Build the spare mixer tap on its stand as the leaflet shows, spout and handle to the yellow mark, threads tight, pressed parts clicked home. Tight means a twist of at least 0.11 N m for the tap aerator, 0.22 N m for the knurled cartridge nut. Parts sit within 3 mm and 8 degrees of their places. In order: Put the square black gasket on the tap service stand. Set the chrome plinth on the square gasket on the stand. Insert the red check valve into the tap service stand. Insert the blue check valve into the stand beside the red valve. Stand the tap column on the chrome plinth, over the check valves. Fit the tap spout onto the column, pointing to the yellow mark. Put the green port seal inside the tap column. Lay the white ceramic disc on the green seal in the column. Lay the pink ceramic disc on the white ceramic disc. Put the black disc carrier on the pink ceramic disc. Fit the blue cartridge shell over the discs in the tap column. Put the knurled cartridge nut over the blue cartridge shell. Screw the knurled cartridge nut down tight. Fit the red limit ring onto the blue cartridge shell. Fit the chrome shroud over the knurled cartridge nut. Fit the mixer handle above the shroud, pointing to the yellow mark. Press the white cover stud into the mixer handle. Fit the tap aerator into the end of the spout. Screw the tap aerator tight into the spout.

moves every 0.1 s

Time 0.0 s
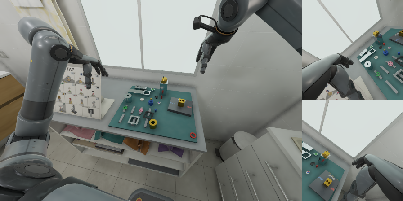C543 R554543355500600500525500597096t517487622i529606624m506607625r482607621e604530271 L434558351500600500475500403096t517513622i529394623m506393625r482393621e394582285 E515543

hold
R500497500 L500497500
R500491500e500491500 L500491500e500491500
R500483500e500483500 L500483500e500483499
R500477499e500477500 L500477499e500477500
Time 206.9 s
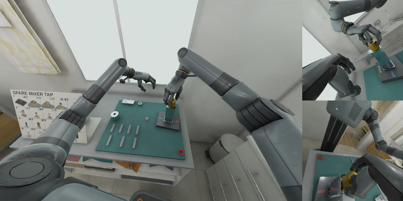C543 R529594351500600498426499432049t516514624i526579625m506580625r487541566e576552290 L494594384534594505407535488047t517485624i526422625m506422625r487459566e417581305 E515543

R499500500500499500500
hold
hold
R500500500500501500500t500502500i500498500m500497499
R500500500500502500500t500505500i500495500m500494499
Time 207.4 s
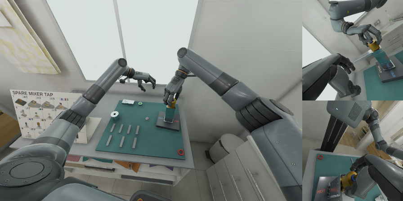C543 R529594351500600498426499432047t516515624i526578625m506578625r487541566e576552290 L494594384534594505407535488047t517485624i526422625m506422625r487459566e417581305 E515543

R500500500500502500500t500505500
R500500499500502500500t500505500i500495500m500495500
Rt500499500i500495500m500496500
R500500500501504500500i500495500m500501500
R500500500501518500500i500495500m500501500e521500493
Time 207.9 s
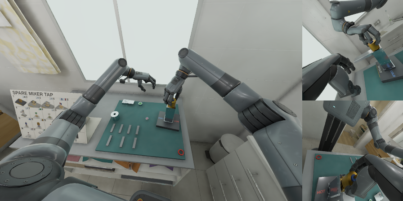C543 R529594351501600499421500438041t516515624i526571625m506574624r487541566e578553289 L494594384534594505407535488047t517485624i526422625m506422625r487459566e417581305 E515543

R500500499500534500500t501502500i500500499m500499500
R500500499500545500500t501513498i500496499m500494499r500500499
R500500500500550500500t502524495i499491498m500488497r500500497
R499500500500552501500t503530492i499486497m500486495
R498500500501552501500m500486495r500500497
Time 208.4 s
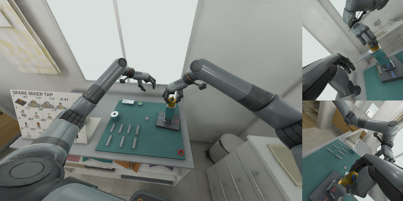C543 R528594351501600498402501520034t516521623i526569624m506572624r487541564e599555277 L494594384534594505407535488047t517485624i526422625m506422625r487459566e417581306 E515543

R499500501501550500500t503528492i499485496m500484495r500500497
R499500501501549500500
R499500501501549501500i499485496r500500497
R499500501501549501500r500500497
R500500501500550500500e495501505
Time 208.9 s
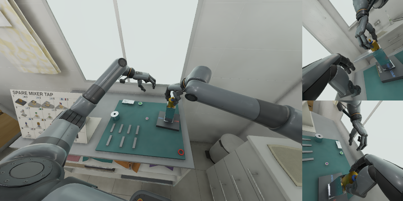C543 R528594351500600499457501590033t516521623i526569624m506572624r487541559e607553270 L494594384534594505407535488047t517485624i526422625m506422625r487459566e417581306 E515543

R500500502500551500500r500501498
R500500502501551500500
R500500502501551500500e472502524
R500500502500549499500r500501499
R501500501500543499500
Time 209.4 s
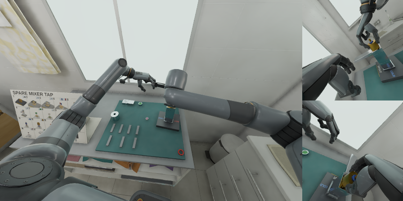C543 R528594352500600500546500589033t516521623i525569624m506572625r487542557e596555280 L494594384534594505407535488047t517485624i526422625m506422625r487459566e417581305 E515543

R501500500500528499500 L500500500
hold
R500500499500502500500
hold
hold
hold
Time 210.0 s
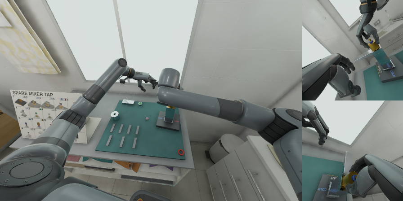C543 R528594352500600500561500579033t516521623i525569624m506572625r487542557e590556283 L494595384534594505407535488047t517485624i526422625m506422625r487459566e417581305 E515543

R500500499500499500500t502517496i499491498m500490497
R500500499500497500500t500503500i500498500m500498500
R500500499500497500500t500499500i500501500m500501500
R500500499500495500500t499499500i500501500m500502500
R500500499500481500500t500499500i500502500m500502500e514495492
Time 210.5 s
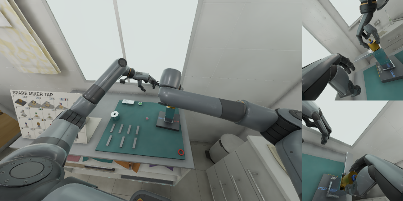C543 R528594352500600500554500584037t517519623i526571625m506574625r487542557e591556283 L494595384534594505407535488047t517485624i526422625m506422625r487459566e417581305 E515543

R500500499500466500500t500498500i500502500m500502500
R501500498500456500500t500493500i501508500m500507500r500499503
R501500498500451501500m500506500r500499505
R500499499500448501500r500498506e526495477
R500499499500448501500t500499500m500500499r500499506
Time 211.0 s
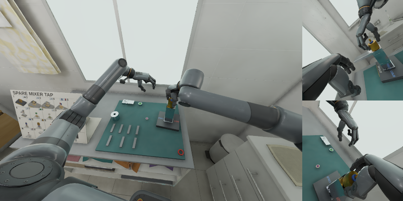C543 R528595351501600499471501596051t517512623i526579625m506581625r487541562e605554272 L494595384534594505407535488047t517485624i526422625m506422625r487459566e417581305 E515543

R500499499500449501500t500501500i500501500
R501499499500451501500t500502500m500499500r500500503
R502498500500451501500
R501499500500451501500
R500499500499450501500
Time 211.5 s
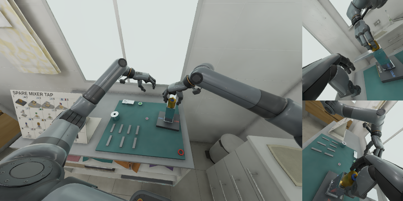C543 R529595351501600499406501535049t517514623i526579625m506580625r487540566e605553272 L494595384534594505407535488047t517485624i526422625m506422625r487459566e417581305 E515543

R500499499499449501500
R500498499500448501500
R500498500500448500500
R500499500499452500500
R500499499499456500500
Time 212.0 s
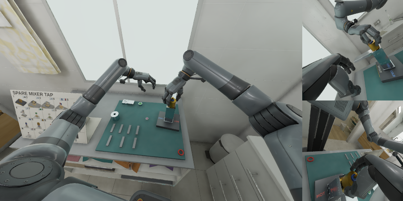C543 R529595351500600499416499446049t517514623i527579625m506580625r487540566e585553286 L494595384534594505407535488047t517485624i526422625m506422625r487459566e417581305 E515543

R500500499499471499500
hold
R501499499500498499500
hold
hold
